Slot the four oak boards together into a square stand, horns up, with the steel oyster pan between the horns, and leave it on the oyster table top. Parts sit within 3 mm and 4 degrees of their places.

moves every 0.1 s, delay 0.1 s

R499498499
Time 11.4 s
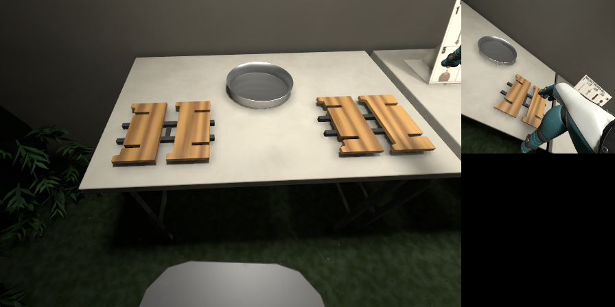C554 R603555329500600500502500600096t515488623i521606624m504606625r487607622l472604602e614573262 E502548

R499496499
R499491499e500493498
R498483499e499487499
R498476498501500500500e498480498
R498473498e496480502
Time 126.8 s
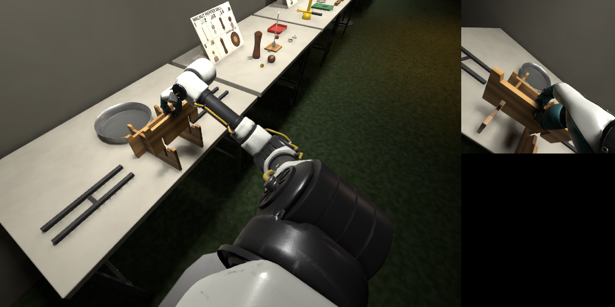C551 R446623393490599503412490547006t516547622i523568624m507567624r490543556l478542550e527607330 E445550

R499501499
R500501499
R500501498
R500500498
R500500498
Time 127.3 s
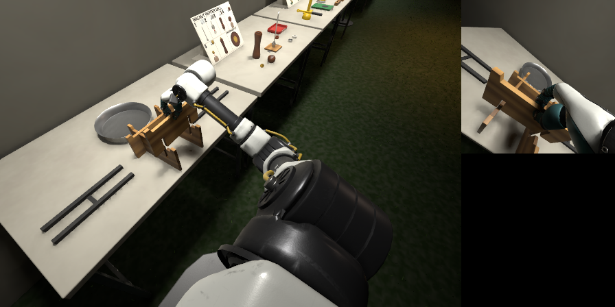C551 R446625393490599503412490547006t516547622i523568624m507567624r490543556l478542550e527608329 E445550

R500500499
R500501499
R500501499
R500501498
R500501498
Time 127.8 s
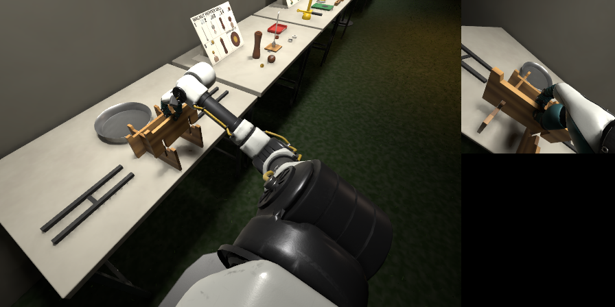C551 R446626393490599503412490547006t516547622i523568624m507567624r490543556l478542550e527608329 E445550

R500501498
R500501498
R501501498
R501501498
R500502498
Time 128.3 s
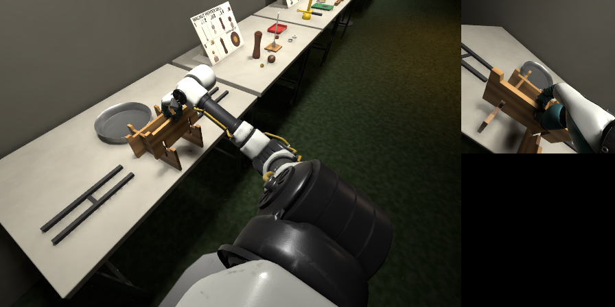C551 R446628393490599503412490547006t516547622i523568624m507567624r490543556l478542550e527609328 E445550

R500502499
R500503499
R500503499
R500504498
R500504498
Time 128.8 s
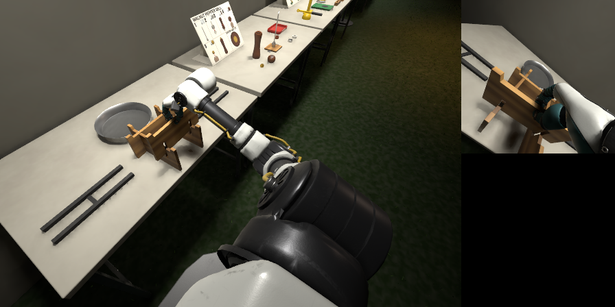C551 R446631393490599503412490547006t516547622i523568624m507567624r490543556l478542550e527610328 E445550

R500503499
R500503499
R500503499
R501504498
R501503498
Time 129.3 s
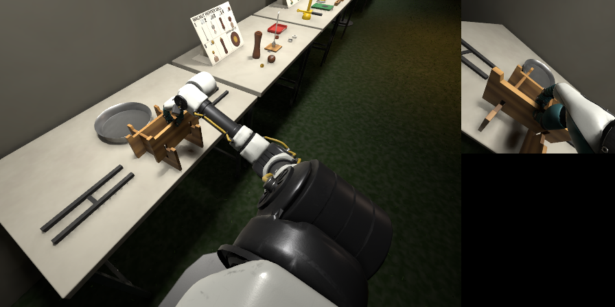C551 R446634393490599503412490547006t516547622i523567624m507567624r490543556l478542550e527611327 E445550

R501503498
R500503499
R500503499
R500503498
R500503498
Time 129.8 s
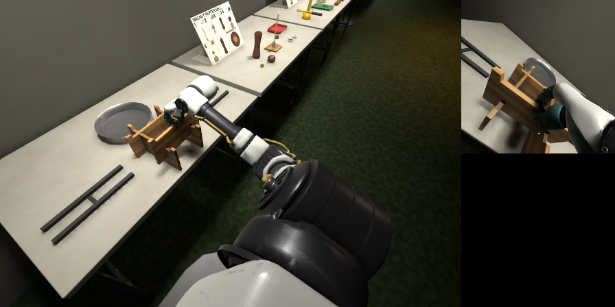C551 R446636393490599503412490547006t516547622i523568624m507567624r490543556l478542550e527611326 E445550

R500504498
R500503499
R500503499
R501503499
R501504499i499482493m499483493
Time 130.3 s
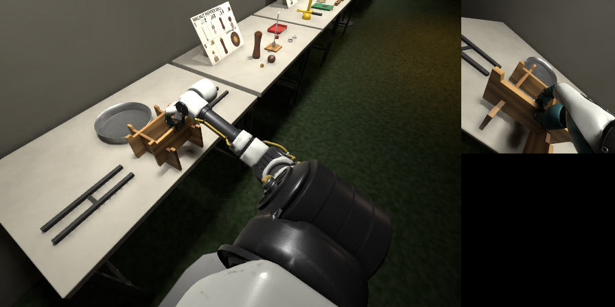C551 R446639393490599503412490547006t516547622i523568624m507567624r490543556l478542550e526612325 E445550

R500503499
R500503499
R500503499
R500504499
R500504499
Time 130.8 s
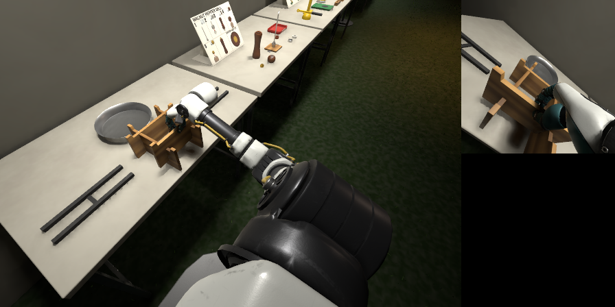C551 R446642393490599503412490547006t516546622i524567624m507566625r490543556l478542550e526613324 E445550

R500504499
R500503499
R500503499
R500503499
R500504499
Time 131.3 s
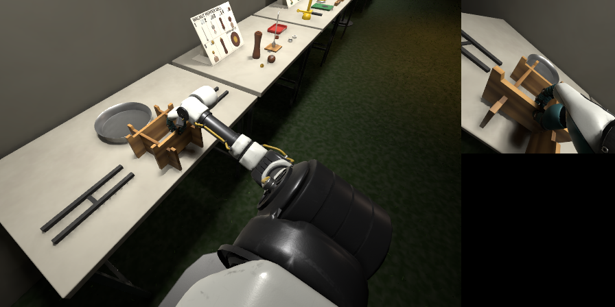C551 R446645394490599503412490547005t516546622i524567624m507566625r490543556l478542550e526614323 E445550

R501502499
hold
hold
R500498499
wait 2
R500500499
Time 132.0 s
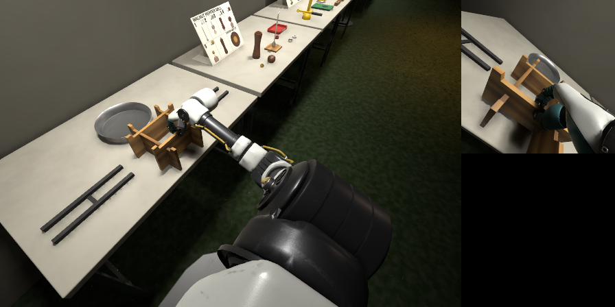C551 R446647394490599503412490547006t516546622i524567624m507566625r490543556l478542550e526614323 E445550

R500502499
R500503499
R500503499
R500503499
R500504499
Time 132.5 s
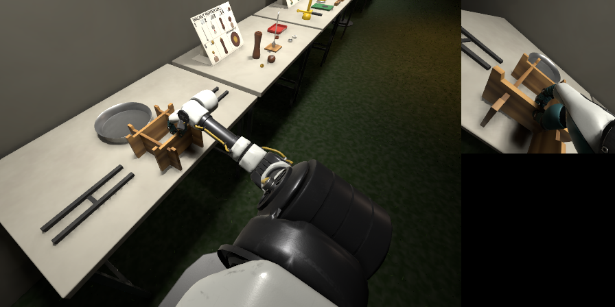C551 R447649394490599503412490547006t516546622i524567624m507566625r490543556l478542550e525615323 E445550

R500503499
R500503499
R500502499
R500501499
R500500499
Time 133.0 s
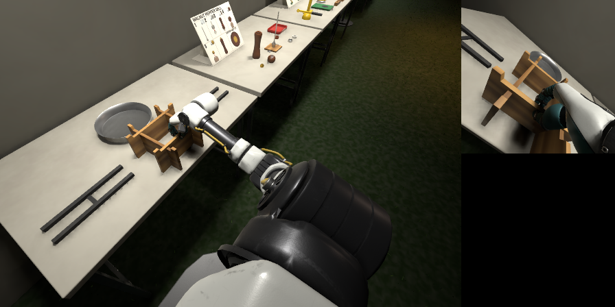C551 R447651394490599503412490547006t516546622i524567624m507566625r490543556l478542550e525615322 E445550

R500501499
R500501499
R500500499
R500500499
R500501499
hold
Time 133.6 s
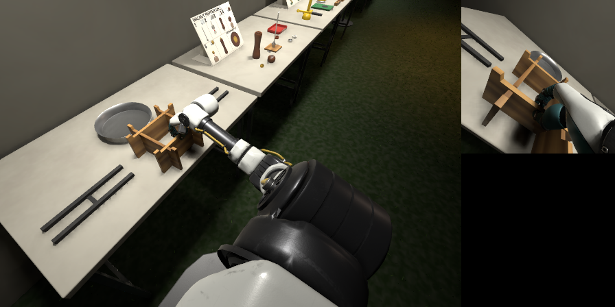C551 R446652394490599503412489547005t516546622i524567624m507566625r490543556l478542550e524616322 E445550

hold
R500498499
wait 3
R500499499t501519490i499489497m499490496
Rt500503499i500498500m500498500
Rt500498500i500502500m500502500
Rt500496500i500504500m500504500
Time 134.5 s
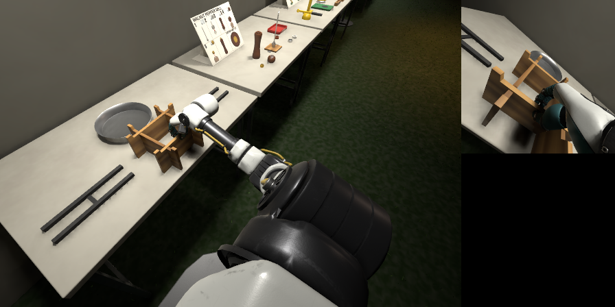C551 R447652394490599503412489547008t516545623i524568625m507567625r490543556l478542550e524616322 E445550

Rt499488500i500508500m500507499r500499501l500499501
Rt499472501i500516501m500514500r500500503l501497503
Rt499476502i500510501m500509501r500499505l500499504
Rt500485501i500502500m499501500r500499503l501499503
Ri500494500r500498506l501500505
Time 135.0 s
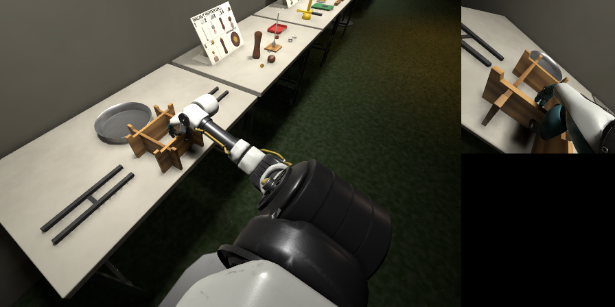C551 R447652394490599503412490547047t515520624i524583625m507580625r490542560l478540554e524616322 E445550

Rt500499500
Rm500499500r500499504l500500504
Rr500500502
hold
Rr500500501
hold
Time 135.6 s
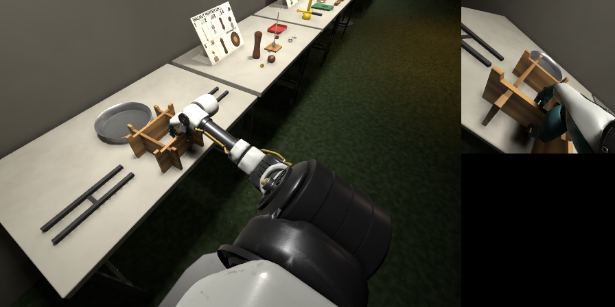C551 R447652394490599503412490547044t515517624i524577625m506576625r490540566l478539559e524616322 E445550

hold
R499496499
R498494499
R497489500
R496484501
R496479502
R496476502
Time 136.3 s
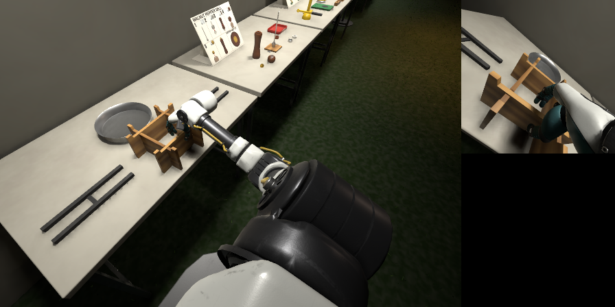C551 R445647395490599503412489547044t515517624i524577625m506576625r490540566l478539559e523614323 E445550

R497475500
R496473499
R497475499
R498478500
R498482500
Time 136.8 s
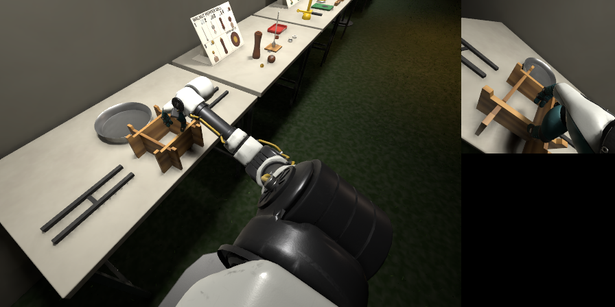C551 R444635396490599503412489547044t515517624i524577625m506576625r490540566l478539559e522611327 E445550

R499487500
R499492499
hold
hold
hold
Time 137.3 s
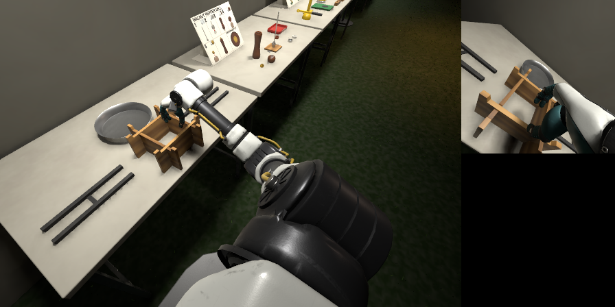C551 R443633396490599503412490547044t515517624i524577625m506576625r490540566l478539559e521610328 E445550

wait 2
B503501506
B510503517
R499499499 B519505532
B527508546
B533510558
B538512567
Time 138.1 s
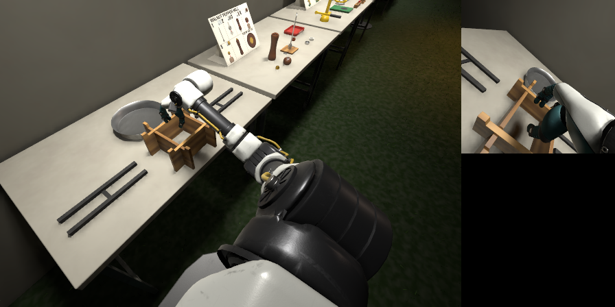C551 R442632396489599503412489547044t515517624i524577625m506576625r490540566l478539559e514610329 E445550

B542514574
B545515579
B544515579
B542514575
B539513569
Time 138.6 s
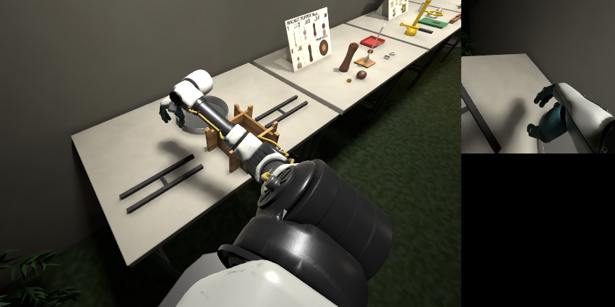C551 R443633395490599503412490547044t515517624i524577625m506576625r490540566l478539559e516610328 E445550

B533511558
B527509548
B519506534
B511502519
hold
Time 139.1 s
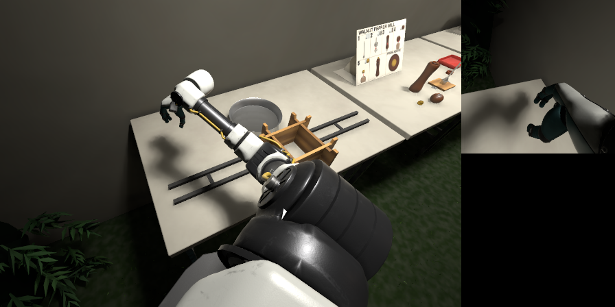C551 R444633395490599503412490547044t515517624i524577625m506576625r490540566l478539559e523610327 E445550

hold
hold
hold
hold
R500499500500498499500t500505500i500495500m500496500
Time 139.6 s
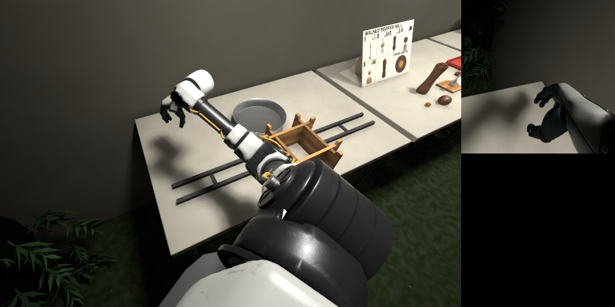C551 R443633396490599503412489547044t515517624i524577625m506576625r490540566l478539559e521610328 E445550

R505499500499496497500
R511499502498494495500i500495500m500496500
R514500502498492494500t500504500i499498500
R516500503498490493500t501515497i499492499m500493499r500500498l500500498
R516501503497488493500t500505499i500496499m500498499r500500499l501500500
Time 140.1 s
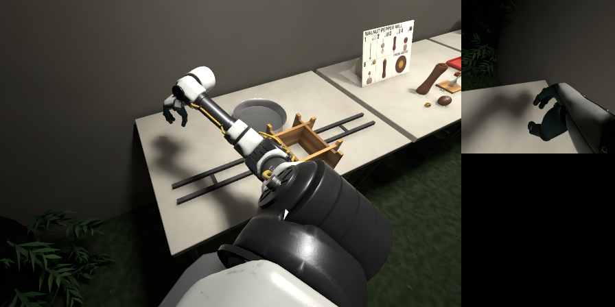C551 R448634397497600500408497538033t515523624i524571625m506572625r490540566l478539559e521607331 E445550

R516501504497488493500t499497500i500501500m500500501r500500501
R516501504498488492500r500500501l500500501
R516502503498488492500
R517503502499488492500t500498501
R518504502499488492500
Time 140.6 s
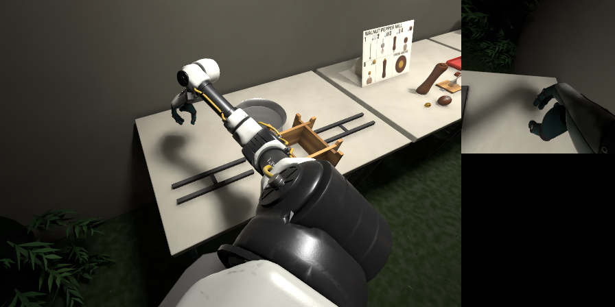C551 R456635399510599497402510519032t515524624i523570625m506571626r490540566l479539559e518602334 E445550

R519503502499488492500
R518502503499488492500
R518503502500488493500
R518503502501488493500
R519503503502488493500
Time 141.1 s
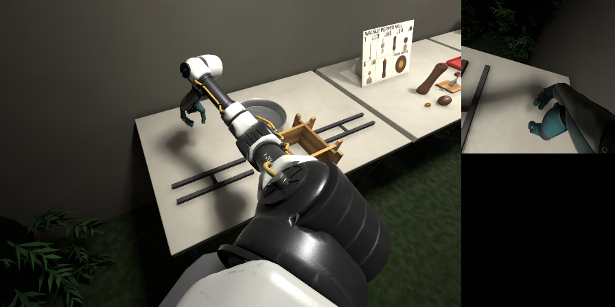C551 R466638401523597499403523498032t515523625i523570625m506570626r490540566l478539559e515599336 E445550

R519503503502488493500
R520504502502488493500
R521504501502488493500
R521503501502488494500
R522504502503488494500
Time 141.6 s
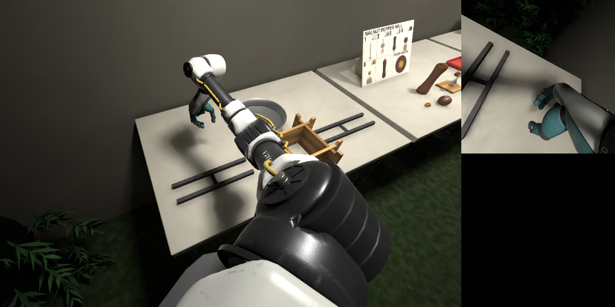C551 R476640403533594508408534479032t515523625i523570625m506570626r490540566l478539559e515598337 E445550

R522504502503487494500
R523504502503487494500
R523504502503487494500
R523504502504487494500
R523505501504487494500
